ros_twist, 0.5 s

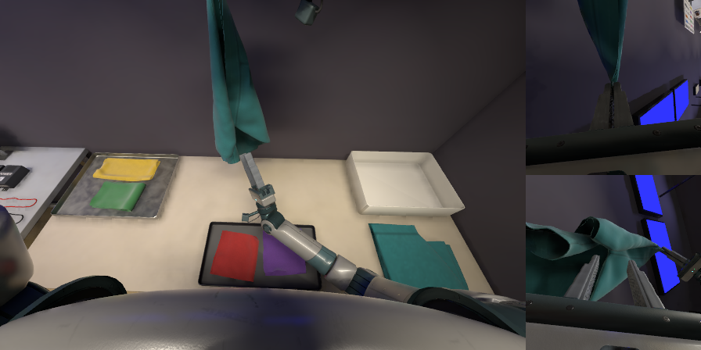R 532 71 360, 62 38 68, -58 -36 73, 51. L 632 96 792, 63 75 -21, -76 65 0, 3. Base. Camera 127 1 847, 57 2 -82, 3 -100 0

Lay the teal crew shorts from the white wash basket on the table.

right_twist: {linear: {x: 0.031, y: 0.030, z: 0.033}, angular: {x: 0.02, y: -0.04, z: -0.11}}
right_gripper: {position: 0.046}
left_twist: {linear: {x: 0.000, y: -0.001, z: 0.000}, angular: {x: 0.00, y: 0.00, z: 0.00}}
left_gripper: {position: 0.002}
cmd_vel: {linear: {x: 0.000, y: 0.000}, angular: {z: 0.000}}
